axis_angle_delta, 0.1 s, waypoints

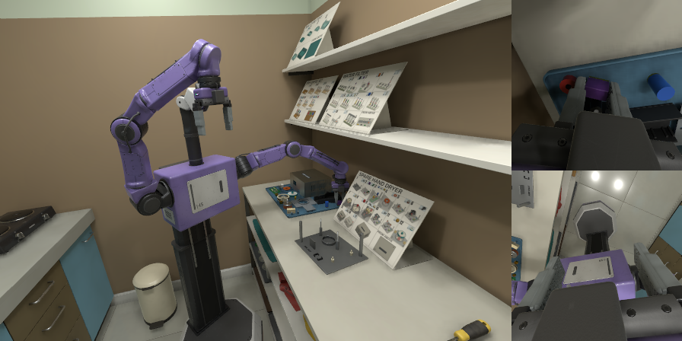R 351 -74 598, 0 0 -100, 0 -100 0, 94. L 369 746 35, 0 0 -100, -79 -62 0, 30. Base. Camera 975 -497 682, -70 65 -30, 70 71 -8

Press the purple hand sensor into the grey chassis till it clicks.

right position: 0.0 0.0 0.0
left position: 0.0 0.0 2.0; rotation: 0.75 -0.55 -0.36 0.1; gripper: 0.0
base: 0.0 0.0 0.0
